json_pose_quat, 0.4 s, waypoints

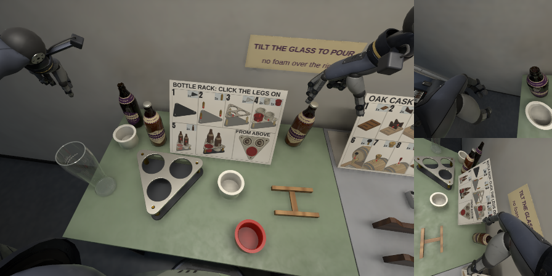R 531 -247 1235, -11 -25 -96, 57 78 -27, 96, tips 15 -12 123, 23 106 124, 6 106 125, -10 41 66, -21 39 60. L 548 524 1166, -3 1 -100, -72 -69 1, 28, tips 15 -26 124, 24 -69 125, 6 -70 125, -10 -40 66, -21 -39 59. Base. Head 9 54. Camera 122 11 1599, 58 9 -81, 15 -99 0
{"right": {"position": [0.531, -0.247, 1.235], "rotation": [0.014, -0.304, -0.942, 0.138], "gripper": 0.096, "thumb": [0.015, -0.012, 0.123], "index": [0.023, 0.106, 0.124], "middle": [0.006, 0.106, 0.125], "ring": [-0.010, 0.041, 0.066], "little": [-0.021, 0.039, 0.060]}, "left": {"position": [0.548, 0.524, 1.166], "rotation": [0.002, -0.920, 0.393, 0.015], "gripper": 0.028, "thumb": [0.015, -0.026, 0.124], "index": [0.024, -0.069, 0.125], "middle": [0.006, -0.070, 0.125], "ring": [-0.010, -0.040, 0.066], "little": [-0.021, -0.039, 0.059]}, "base": [0.000, 0.000, 0.000], "head": [0.154, 0.950]}

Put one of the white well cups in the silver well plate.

{"right": {"middle": [0.006, 0.107, 0.125], "little": [-0.021, 0.039, 0.059]}, "left": {"position": [0.586, 0.472, 1.024], "rotation": [-0.070, -0.936, 0.346, 0.007], "gripper": 0.030, "thumb": [0.015, -0.024, 0.125], "index": [0.024, -0.070, 0.125], "middle": [0.006, -0.069, 0.125], "ring": [-0.010, -0.041, 0.066]}}
